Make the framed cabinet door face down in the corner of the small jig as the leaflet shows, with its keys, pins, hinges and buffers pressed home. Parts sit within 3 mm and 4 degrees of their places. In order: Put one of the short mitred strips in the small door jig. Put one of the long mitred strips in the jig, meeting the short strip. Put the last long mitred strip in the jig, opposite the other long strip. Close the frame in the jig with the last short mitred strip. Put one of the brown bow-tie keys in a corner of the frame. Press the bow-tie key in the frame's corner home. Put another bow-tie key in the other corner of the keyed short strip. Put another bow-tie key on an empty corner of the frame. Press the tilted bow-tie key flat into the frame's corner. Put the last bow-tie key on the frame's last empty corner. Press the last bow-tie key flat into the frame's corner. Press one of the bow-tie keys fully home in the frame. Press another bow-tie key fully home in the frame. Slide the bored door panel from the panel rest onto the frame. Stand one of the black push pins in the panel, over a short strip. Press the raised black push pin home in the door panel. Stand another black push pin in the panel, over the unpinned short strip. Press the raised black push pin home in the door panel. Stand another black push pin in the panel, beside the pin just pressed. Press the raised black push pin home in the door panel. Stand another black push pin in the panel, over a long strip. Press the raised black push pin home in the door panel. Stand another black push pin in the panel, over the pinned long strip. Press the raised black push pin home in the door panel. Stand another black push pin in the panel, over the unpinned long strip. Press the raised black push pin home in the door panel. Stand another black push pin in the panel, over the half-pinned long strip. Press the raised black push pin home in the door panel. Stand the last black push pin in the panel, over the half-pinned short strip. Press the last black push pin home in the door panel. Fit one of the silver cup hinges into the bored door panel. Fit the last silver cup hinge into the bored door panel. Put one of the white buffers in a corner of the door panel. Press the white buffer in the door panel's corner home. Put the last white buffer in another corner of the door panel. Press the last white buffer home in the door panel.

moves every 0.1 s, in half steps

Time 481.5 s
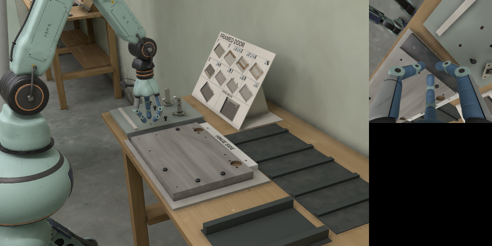C523 R459653621500600499578500562025t500480647i517511647m482510647e415522589

R486500567
R488500565
R489500565
R492498566
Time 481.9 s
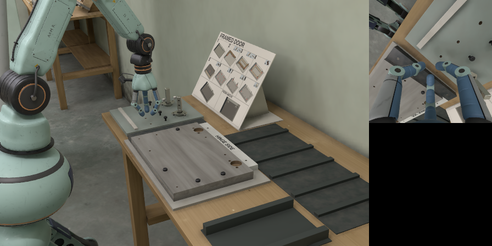C523 R456653636500600499578500562025t500480647i517511647m482510647e415525596

R494498567
R492500566
R492502566
R492502568
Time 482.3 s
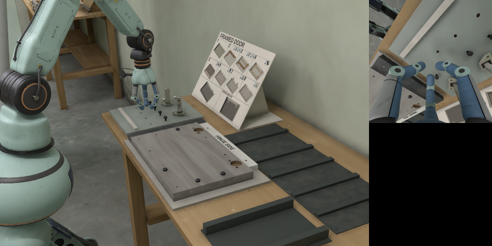C523 R454653651500600499578500562025t500480647i517511647m482510647e416528603

R492502568
R495504569
R501506568
R514510563
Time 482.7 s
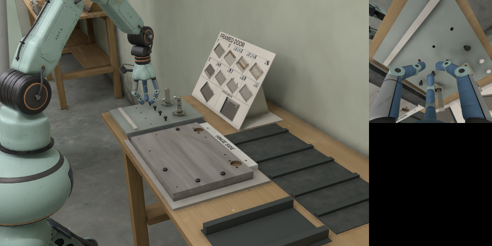C523 R453654664500600499578500562025t500480647i517511647m482510647e417534611

R526514555
R529518540
R522522523
R511526510
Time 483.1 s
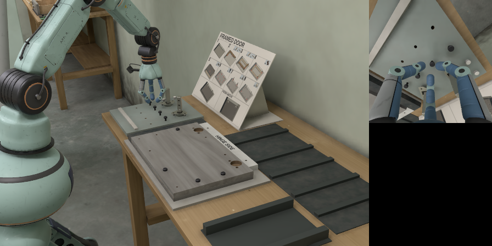C523 R458658675500600499578501562025t500480647i517511647m482510647e421541618

R502526501
R501516498
R502504500
R500500500
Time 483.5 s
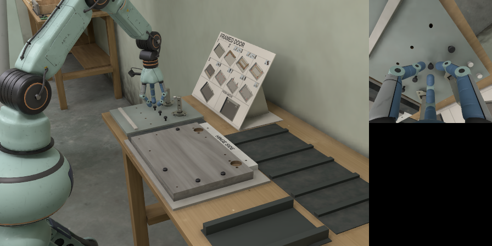C523 R459661675500600500578500562025t500480647i517511647m482510647e422543619

hold
hold
R500506500
R501512498
R501516498
